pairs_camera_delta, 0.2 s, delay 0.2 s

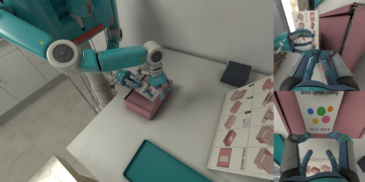R 106 8 620, 22 69 69, 96 -28 -3, 61, tips 0 -38 123, 37 0 123, 0 37 123, -37 0 123. L 10 -27 677, 84 51 -20, -46 86 24, 0, tips 0 5 121, 6 0 122, 0 -6 123, -6 0 123. Base. Camera 605, -11 -64 -76

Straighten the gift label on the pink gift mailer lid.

R: position x=+1 y=+5 z=+8 grip=+1 thumb thumb_x=+0 thumb_y=+1 thumb_z=+0 middle middle_x=+0 middle_y=-1 middle_z=+0 ring ring_x=+0 ring_y=+0 ring_z=+0 | L: position x=+0 y=+2 z=+4 thumb thumb_x=-1 thumb_y=-21 thumb_z=-16 index index_x=-25 index_y=-8 index_z=-19 middle middle_x=-2 middle_y=+20 middle_z=-13 ring ring_x=+26 ring_y=+0 ring_z=-20
